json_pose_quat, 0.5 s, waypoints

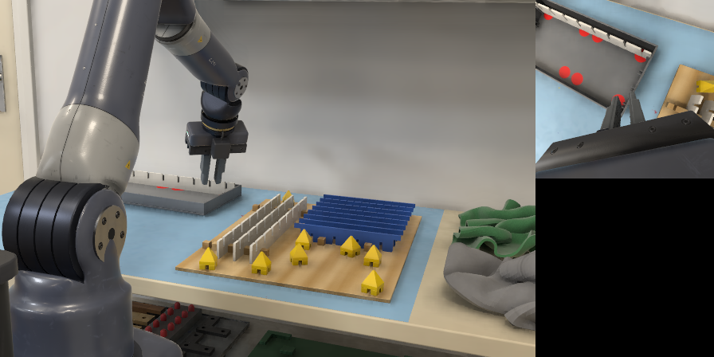R 607 61 873, 33 27 -90, 62 -78 0, 16. Base. Camera -534 -448 1171, 92 31 -23, 33 -94 2
{"arm": {"position": [0.607, 0.061, 0.873], "rotation": [0.072, -0.922, -0.320, -0.207], "gripper": 0.016}, "base": [0.000, 0.000, 0.000]}

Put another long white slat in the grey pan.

{"arm": {"position": [0.522, -0.048, 0.873], "rotation": [0.009, -0.976, -0.042, -0.214]}}
